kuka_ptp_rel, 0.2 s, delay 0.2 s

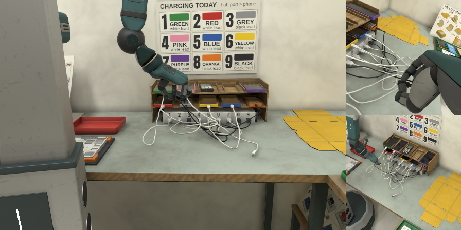R joints 85 53 136 -49 31, 124 -402 961, 32 -9 -94, -34 -94 -3, 0, tips 16 36 106, 19 56 108, 6 45 62. Torso joints 854. Base. Camera -742 -262 1178, 95 -14 -29, -15 -99 -3

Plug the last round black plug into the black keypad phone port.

PTP_REL {A1 -0.51, A2 1.87, A3 0.31, A4 -5.29, A5 5.64}
GRIP(0.5)
